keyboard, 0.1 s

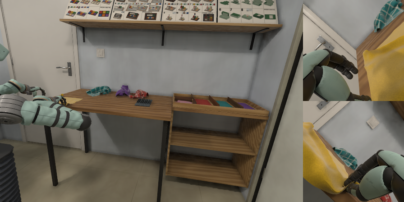R -614 346 1019, 10 75 65, 11 -66 75, 0, tips 8 37 102, 16 41 105, 3 46 105. L -819 318 1094, 7 87 48, -13 48 -87, 43, tips 12 -12 104, 18 -67 106, 3 -67 105. Base. Camera 1158, 2 27 96, 100 -6 0

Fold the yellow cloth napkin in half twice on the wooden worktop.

L> a2 f2 s9 i3 z4 thumb 0 1 0
